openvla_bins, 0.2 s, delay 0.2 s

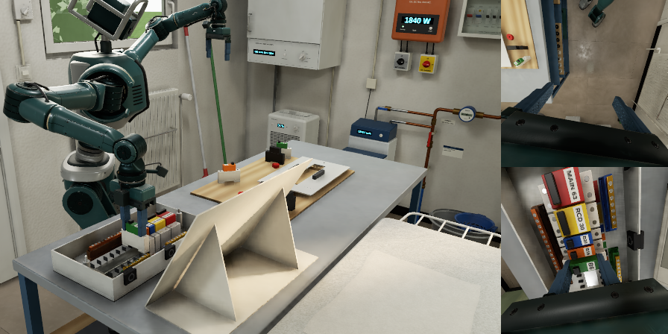R -290 153 1160, -4 94 34, 84 22 -50, 44. L -141 -476 1998, -4 94 33, -70 -26 67, 110. Base. Camera 624, 4 -94 -34

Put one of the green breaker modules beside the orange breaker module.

127 129 129 128 128 128 73 128 128 128 128 128 128 255 128 128 128
